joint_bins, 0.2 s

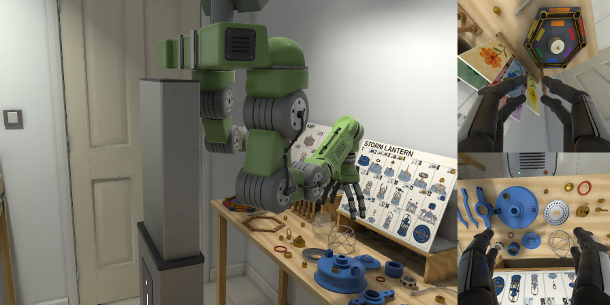R joints -28 -12 83 45 67 -156 5, 459 6 1015, 0 0 -100, 0 100 0, 126, tips 18 -74 147, 18 74 147, -18 74 147, -18 -74 147. L joints 48 35 34 36 33 -110 -46, 505 677 993, 15 22 -96, -83 55 0, 24, tips 18 20 147, 18 -20 146, -18 -20 147, -18 20 146. Torso joints 765. Base. Camera -345 -928 1431, 39 90 -20, 92 -39 2

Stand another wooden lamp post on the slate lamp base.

128 128 128 128 128 128 128 255 128 128 128 128 128 128 128 128 128 128 128 128 115 103 149 142 133 115 139 49 128 128 128 128 128 128 128 128 128 128 128 128 128 128 128 128
